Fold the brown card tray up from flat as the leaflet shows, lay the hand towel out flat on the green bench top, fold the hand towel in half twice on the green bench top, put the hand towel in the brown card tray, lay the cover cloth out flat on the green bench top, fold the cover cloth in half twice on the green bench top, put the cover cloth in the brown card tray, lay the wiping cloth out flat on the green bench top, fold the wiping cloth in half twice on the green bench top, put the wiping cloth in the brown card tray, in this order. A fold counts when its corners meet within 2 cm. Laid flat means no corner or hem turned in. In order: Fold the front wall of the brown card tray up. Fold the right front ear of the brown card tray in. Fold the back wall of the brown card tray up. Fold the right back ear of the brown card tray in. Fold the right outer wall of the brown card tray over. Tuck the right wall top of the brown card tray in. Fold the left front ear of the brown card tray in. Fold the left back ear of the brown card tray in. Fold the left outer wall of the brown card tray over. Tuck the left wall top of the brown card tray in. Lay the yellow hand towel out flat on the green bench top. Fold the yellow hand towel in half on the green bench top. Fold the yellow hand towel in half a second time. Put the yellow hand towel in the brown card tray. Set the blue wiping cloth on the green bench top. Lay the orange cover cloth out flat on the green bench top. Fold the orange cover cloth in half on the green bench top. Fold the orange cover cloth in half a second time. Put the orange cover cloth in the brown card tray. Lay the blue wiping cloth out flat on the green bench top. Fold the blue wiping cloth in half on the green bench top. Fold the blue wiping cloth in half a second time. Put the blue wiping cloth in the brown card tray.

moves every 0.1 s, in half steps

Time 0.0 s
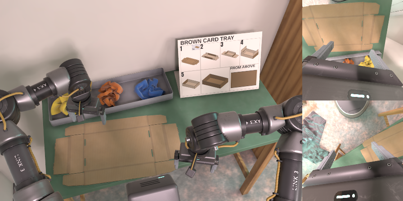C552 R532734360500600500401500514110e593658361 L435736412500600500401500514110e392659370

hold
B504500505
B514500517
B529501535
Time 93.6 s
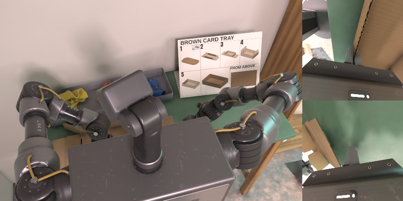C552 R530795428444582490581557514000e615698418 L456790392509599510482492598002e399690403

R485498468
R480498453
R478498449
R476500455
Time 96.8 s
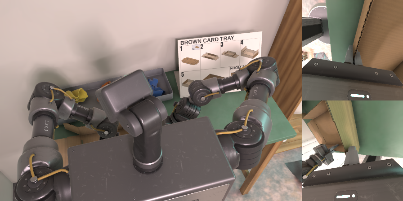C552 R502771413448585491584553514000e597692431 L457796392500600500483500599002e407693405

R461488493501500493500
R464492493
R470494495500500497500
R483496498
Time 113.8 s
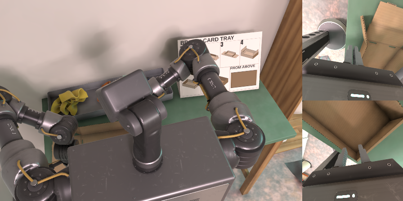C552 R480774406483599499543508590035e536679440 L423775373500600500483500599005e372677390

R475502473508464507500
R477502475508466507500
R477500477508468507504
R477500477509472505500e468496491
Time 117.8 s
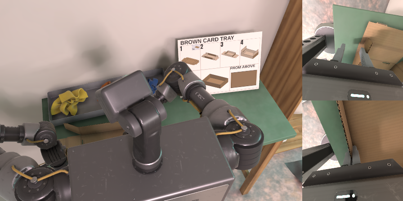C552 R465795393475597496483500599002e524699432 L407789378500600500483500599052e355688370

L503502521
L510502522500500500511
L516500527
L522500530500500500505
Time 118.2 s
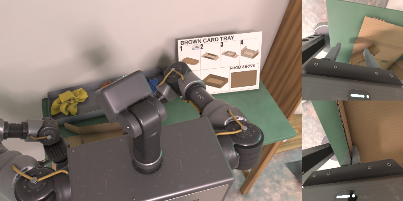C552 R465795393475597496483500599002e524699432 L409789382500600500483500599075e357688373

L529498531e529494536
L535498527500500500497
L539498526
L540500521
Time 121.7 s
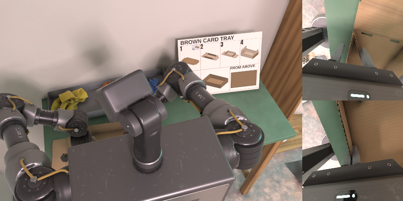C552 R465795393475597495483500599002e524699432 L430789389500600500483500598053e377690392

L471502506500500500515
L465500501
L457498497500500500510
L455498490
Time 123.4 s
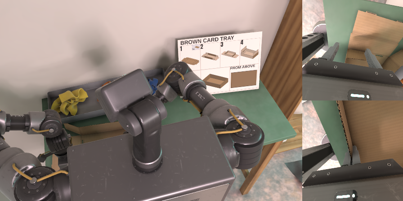C552 R465795393475597495483500599002e524698432 L410783387500600500483500599080e359683377

L493462536
L490468545500500500460
L490480557500500500460
L491490569500500500462
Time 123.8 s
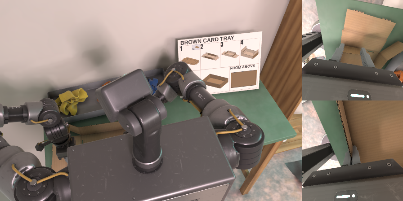C552 R465795393475597495483500599002e524698432 L409777397500600500483500599043e359677378

L490496581e522484527
Re497500500 L489498591500500500481
R499504502 L487498603
L486496607500500500493
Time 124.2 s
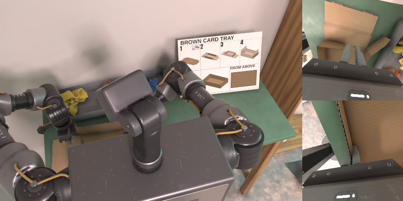C552 R465795393475597495483500599002e524698432 L406777416500600500483500599010e365674384

L486500607
L485500606
L484504603
L485508593
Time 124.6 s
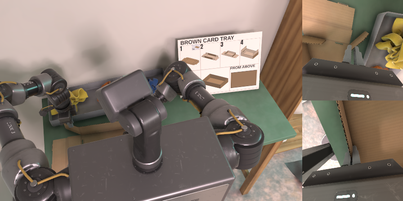C552 R465795393475597495483500599002e524698432 L403777437500600499483501599009e374675392

L486514578
L486524559502500501503
L489532531502500501503
L494536510502500501503
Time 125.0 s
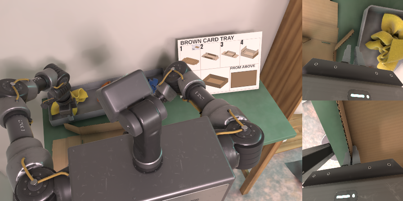C552 R465795393475597495483500599002e523698432 L401782447500600499483501599012e383680397

L498540496502500501495
L498540490
L490530475500500500505
L479514463500500500520e464496477
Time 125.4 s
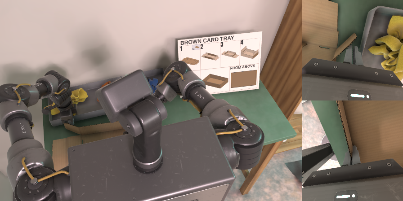C552 R465795393475597495483500599002e523698432 L399789444500600500483500599013e383685397

L477504456
L483502461500500500525
L492500469
L500500479500500500521
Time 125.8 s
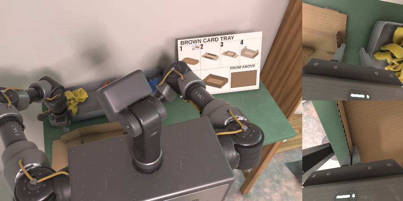C552 R465795393475597495483500598002e524698432 L397789436500600500483500599052e376683392

L509500484
L514500483500500500511
L521500482
L526500483
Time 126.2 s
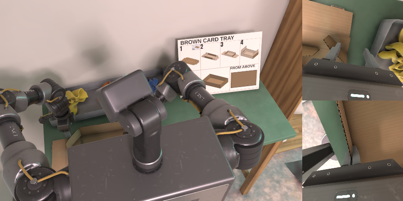C552 R465795393475597495483500598002e524698432 L399789433500600500483500599070e374683391

L520500489
hold
hold
hold
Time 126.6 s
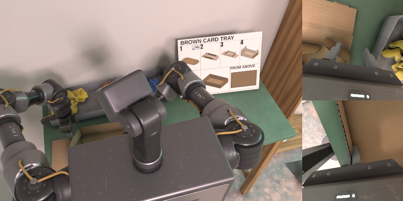C552 R465795393475597495483500598002e524698432 L402789432500600500483500599070e374683391

hold
hold
hold
L517502496500500500505
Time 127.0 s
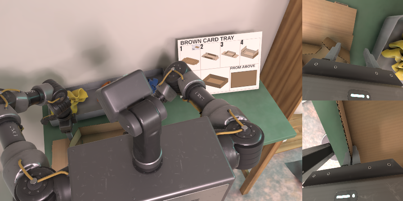C552 R465795393475597495483500598002e524698432 L402789432500600500483500599070e374683391

L535502493
L548502491
L549500492500500500487
L548500497
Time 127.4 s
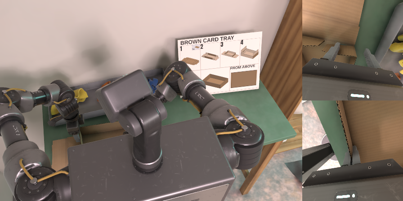C552 R465795393475597495483500598002e524698432 L411789430500600500483500599074e377684393

L548500502500500500473
L546500505e530500521
L540498509500500500484
L535498512
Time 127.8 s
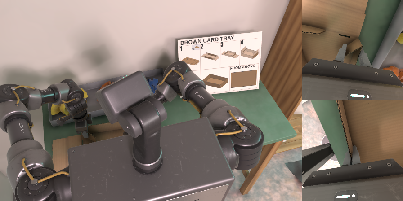C552 R465795393475597496483500599002e524698433 L419789431499600500483500599036e383685396

L529500515498500499490
L522502514498500499489
L516502512500500500489
L511500512
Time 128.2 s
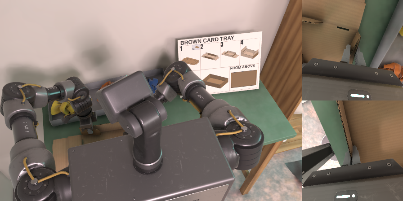C552 R465795393475597496483500599002e524698433 L424789434500600500483500599015e387685399

L509500508
hold
hold
L499500502500500500493
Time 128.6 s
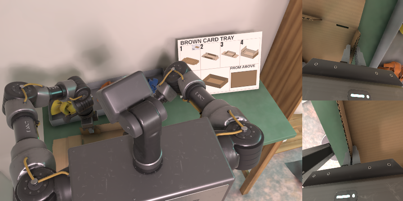C552 R465795393475597496483500599002e524698433 L425789434500600500483500599012e388685400

hold
hold
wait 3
L499500502501500498513
L496500502
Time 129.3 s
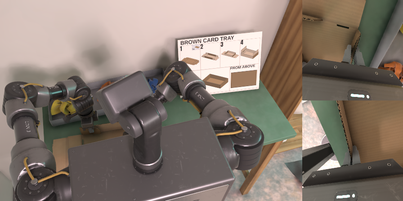C552 R465795393475597496483500599002e524698432 L425789434500600499484501599011e388685400

L494500500503498500526
L492500493
L488500487500500500515
L480502483
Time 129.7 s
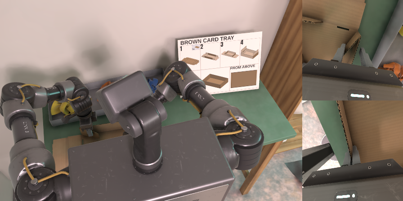C552 R465795393475597496483500599002e524698433 L423789434500600500483500599044e386685398

L475502483500500500515
L468502485
L461502487500500500510
L456502493
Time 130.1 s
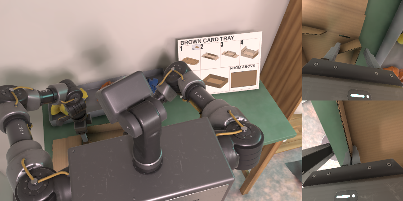C552 R465795393475597496483500599002e524698432 L418789430500600500483500599073e381685395

L453500499500500500504e478490486
L454500505
L457500507
L462502507
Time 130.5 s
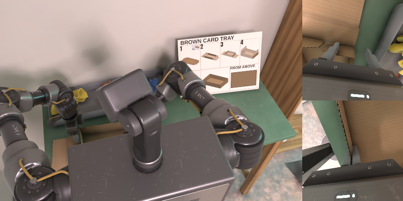C552 R465795393475597496483500599002e524698432 L408789430500600500483500599080e376684392

L470500511
L483500507
hold
hold
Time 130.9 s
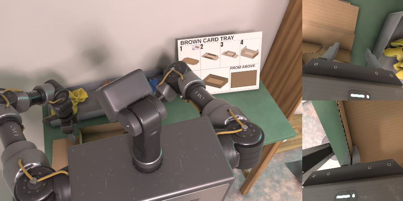C552 R465795393475597496483500599002e524698432 L404789432500600500483500599080e375683391

hold
L493496499500504497496
L487494497500510497492
L481492494501514496500
L482492493501514496487
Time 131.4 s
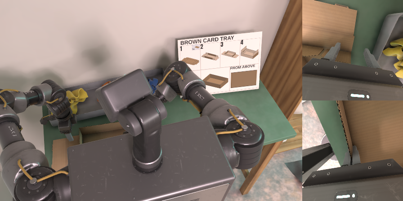C552 R465795393475597496483500599002e523698432 L401788431502600500489500599072e373682390

L480492493501516496500
L482492493501516496494
L479490490502518494500
L478490489502520494493
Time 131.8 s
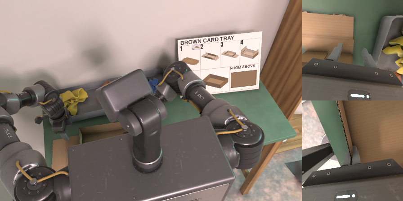C552 R466795393475597496483500599002e523698432 L398786429505600501500499600060e368680386

L474492488502524491500
L474492488502524491493
L472492486505526491500
L475494486505528491493
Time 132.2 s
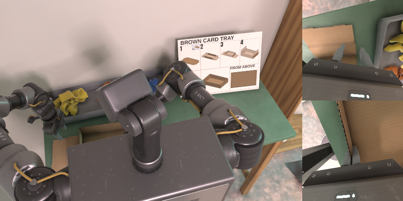C552 R466795393475597496483500599002e523698432 L392785427511599502517496598046e363678381

L473496482506530490500
L475498481506532490493
L474500478508534491500
L476500476509536489492
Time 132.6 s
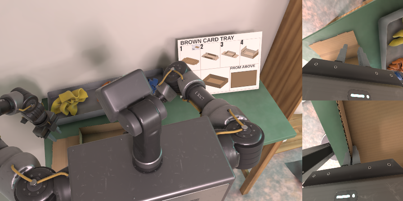C552 R465795393475597496483500599002e523698432 L387784423518598503539490592032e357677375

L475502473509536489500
L474502472511536488493
L475504471512536489500e470512455
L477506469512536489494e471520451
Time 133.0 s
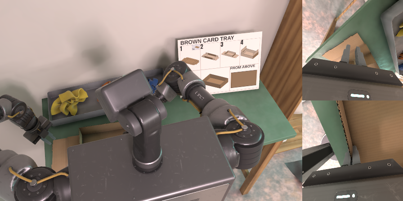C552 R466795393476597496483500599002e523698432 L382784417527596505559480578017e351677367

L479508466512536489500
L481508467514534491497
L485510468515532489500
L488508471515532489500
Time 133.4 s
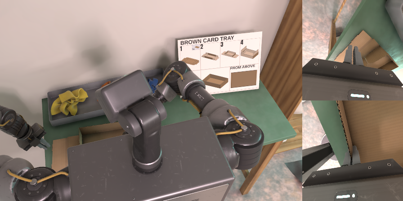C552 R465795393475597496483500599002e523698432 L378786410535593506574468559006e347680359

L490508472514530491500
L493510475514526491494e488518468
R498500499 L496510478514524491500
R498498499499500504500 L494510476512522489500
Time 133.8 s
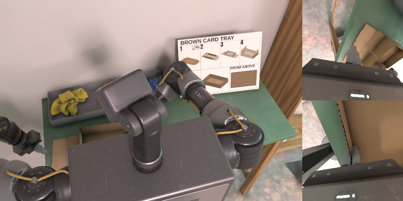C552 R465795393475597496483500599002e523698432 L376788405543590507581458540000e344683353

R498494499499500507500 L497508482511520491500
R500490500498500511500 L499508483511516491500
R502488501498500511500 L502506486509514492500
R503488500498500511500 L502508486509514492500
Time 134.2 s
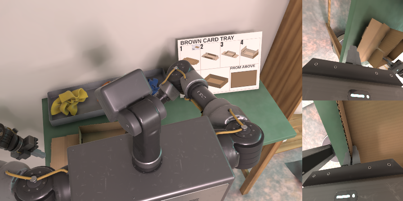C552 R465794393471595495483500599002e527698434 L376790402549587508583451527000e343684350

R503490500498500511500 L506512490509512492500
R503490500499500510500 L508518491509510492500
R500492500499500507500 L509520492508510494500
R500494500499500507500 L509520492507508492500
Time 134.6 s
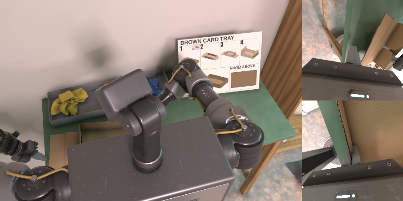C552 R466792393465593494483500598002e532698435 L377793400554583509582445517000e343687349

L505512494
L501506498501502498500
hold
hold
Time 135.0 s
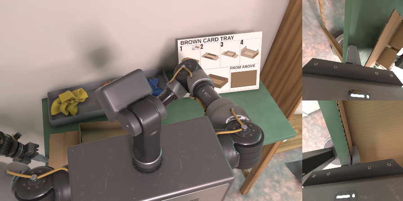C552 R466791393464593494483500599002e533698435 L378795399556582509581443514000e344688349

hold
L512498492
L523498483
L534500476
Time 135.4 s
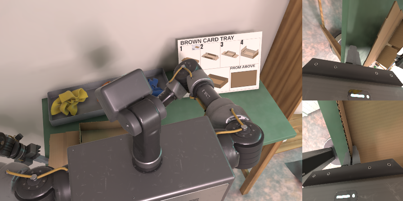C552 R466791393464593494483500599002e533698435 L381794397556582509581443514000e343688348

L537500476
L537500479
R500500500500500500500 L532500485
R500502500 L521500494
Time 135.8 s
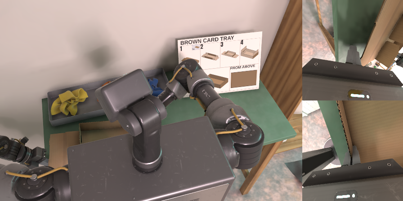C552 R466792393464593494483500599002e533698435 L388795393556582509581443514000e342688345

R500504500501500496500
R500506500501500493500
R497508500501500493500
R498510499502500491500 L501500498
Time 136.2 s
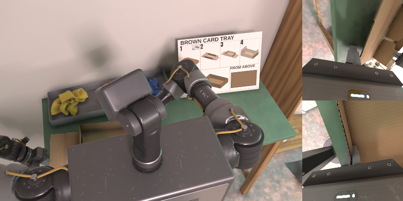C552 R466793393468595494483500599002e530698434 L388795393556582509581443514000e342689345

R497512497502500491500
R498512499502500491500
R498512499501500493500
R500510500500500494500 L502498501
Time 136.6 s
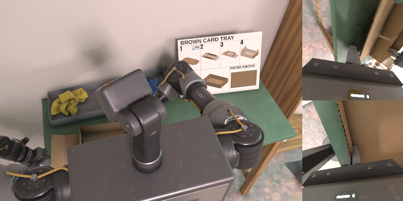C552 R465795393473596495483500599002e525698433 L388795393556582509581443514000e342689345

R500510500
R500506500500500500500 L504492501
R500506500 L507488501
L510478504
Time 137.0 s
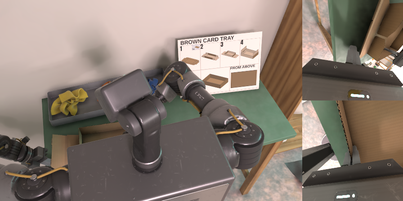C552 R465795393475597496483500599002e523698432 L389793393556582509581443514000e342688345

L513470503
L517464504
L521462503
L527460505
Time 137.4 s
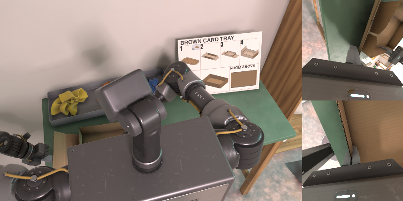C552 R465795393475597496483500599002e523698432 L393786394556582510581443514000e341685343

L529460507
L532460506
L534462506
L537466506
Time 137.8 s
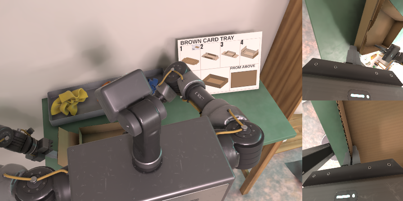C552 R465795393475597496483500599002e523698432 L398779395556582510581443514000e341682343

L534470506500500503500
L534472506499500504500e502484515
L533476505499500504500
L521484503
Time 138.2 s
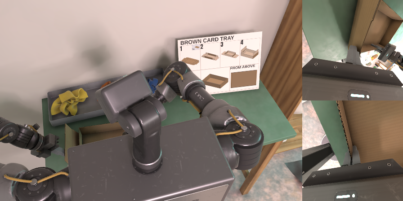C552 R465795393475597496483500599002e523698432 L405773396554584509583446514000e341679345

hold
hold
hold
R500504500 L516492503499500502500
